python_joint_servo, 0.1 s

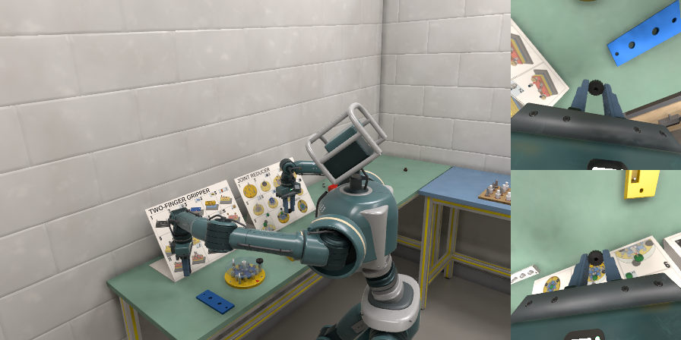R joints 80 75 -73 111 -90 99 -114, 401 -369 116, 0 -1 -100, 51 86 -1, 26. L joints 102 25 -113 63 108 -79 62, 588 189 89, 0 1 -100, -46 89 0, 26. Torso joints 317. Base. Camera -203 1196 861, 42 -85 -31, -91 -42 -6
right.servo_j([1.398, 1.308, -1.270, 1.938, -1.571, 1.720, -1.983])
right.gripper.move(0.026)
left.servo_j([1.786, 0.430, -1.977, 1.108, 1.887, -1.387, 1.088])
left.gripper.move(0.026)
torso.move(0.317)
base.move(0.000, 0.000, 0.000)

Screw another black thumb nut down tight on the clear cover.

right.servo_j([1.441, 1.162, -1.303, 1.949, -1.562, 1.733, -1.991])
right.gripper.move(0.000)
left.servo_j([1.808, 0.441, -1.981, 1.107, 1.900, -1.404, 1.221])
left.gripper.move(0.000)
torso.move(0.316)
